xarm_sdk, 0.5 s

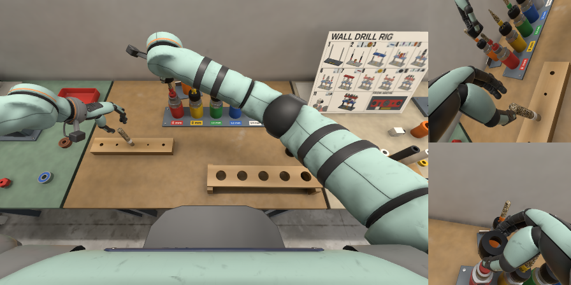R 574 156 1011, 18 43 -88, 92 -38 0, 38, tips 11 12 104, 20 63 106, 5 63 105. L 413 305 953, 1 -1 -100, -87 50 -1, 30, tips 13 -18 105, 20 -60 105, 6 -61 105. Base. Head 0 56. Camera 105 3 1395, 49 0 -87, 0 -100 0
right.set_servo_cartesian([574.1, 156.5, 1011.2, -180.0, -28.0, 67.4])
right.set_gripper_position(401)
right.move_thumb(10.9, 12.2, 104.4)
right.move_index(19.8, 62.6, 105.8)
right.move_middle(5.1, 63.0, 105.4)
left.set_servo_cartesian([412.9, 304.6, 953.2, -179.3, -0.1, -120.0])
left.set_gripper_position(317)
left.move_thumb(12.6, -17.9, 104.5)
left.move_index(20.1, -60.4, 105.4)
left.move_middle(5.7, -60.7, 105.4)
base.move(0.0, 0.0, 0.0)
head.move(0.0, 56.1)

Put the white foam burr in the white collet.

right.set_servo_cartesian([574.7, 155.9, 1010.9, -180.0, -28.0, 67.4])
right.set_gripper_position(243)
right.move_thumb(13.9, 29.2, 101.4)
right.move_index(18.8, 53.7, 104.3)
right.move_middle(5.1, 55.0, 103.3)
left.set_servo_cartesian([410.4, 307.5, 950.7, -180.0, 0.0, -120.0])
left.set_gripper_position(322)
left.move_thumb(12.7, -17.9, 104.5)
left.move_index(19.9, -61.3, 105.3)
left.move_middle(5.7, -60.8, 105.4)
base.move(0.1, 0.1, 0.0)
